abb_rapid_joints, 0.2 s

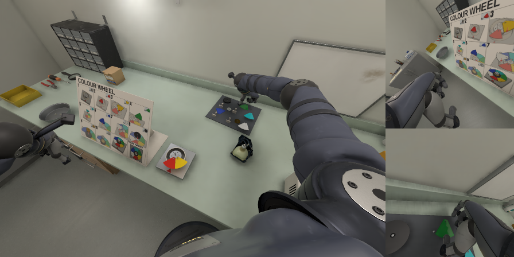R joints 79 47 -108 44 63 -67 99, 608 -603 32, 0 -1 -100, 5 -100 1, 30, tips 16 16 107, 16 78 108, 6 44 74, -10 40 66, -21 39 59. L joints 53 53 -49 122 39 -99 69, 520 259 179, 0 0 -100, -94 -34 0, 30, tips 16 -16 107, 16 -78 107, 6 -43 74, -10 -40 66, -21 -39 60. Torso joints 695. Head -24 50. Camera 121 -31 602, 59 -26 -77, -41 -91 0
T_ROB_R: MoveAbsJ [79.2,46.8,-108.4,43.5,63.4,-67.1,99.0], vmax, fine, tool0;
T_ROB_R: g_MoveTo 30.0;
T_ROB_R: Set_thumb [16.3,15.7,107.4];
T_ROB_R: Set_index [15.8,78.0,107.9];
T_ROB_R: Set_middle [6.2,43.5,73.8];
T_ROB_R: Set_ring [-10.0,40.0,66.0];
T_ROB_R: Set_little [-21.1,39.4,59.3];
T_ROB_L: MoveAbsJ [52.7,52.7,-48.9,121.7,39.4,-98.7,69.4], vmax, fine, tool0;
T_ROB_L: g_MoveTo 29.9;
T_ROB_L: Set_thumb [16.3,-16.0,106.9];
T_ROB_L: Set_index [15.8,-78.5,107.5];
T_ROB_L: Set_middle [6.0,-43.4,73.9];
T_ROB_L: Set_ring [-9.6,-40.1,65.9];
T_ROB_L: Set_little [-21.3,-39.3,59.7];
Set_torso [694.7];
Set_head [-24.1,49.9];

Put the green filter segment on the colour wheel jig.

T_ROB_R: MoveAbsJ [77.6,45.4,-109.8,43.9,60.2,-66.9,103.3], vmax, fine, tool0;
T_ROB_R: g_MoveTo 30.2;
T_ROB_R: Set_thumb [16.3,15.8,107.4];
T_ROB_R: Set_index [16.0,78.1,107.8];
T_ROB_R: Set_middle [6.2,43.6,73.4];
T_ROB_R: Set_ring [-10.0,40.7,65.5];
T_ROB_R: Set_little [-21.6,39.1,59.3];
T_ROB_L: g_MoveTo 30.5;
T_ROB_L: Set_thumb [16.2,-15.9,106.9];
T_ROB_L: Set_index [15.4,-78.4,107.4];
T_ROB_L: Set_middle [6.0,-43.6,73.8];
T_ROB_L: Set_ring [-9.6,-40.2,65.9];
T_ROB_L: Set_little [-21.1,-38.5,59.1];
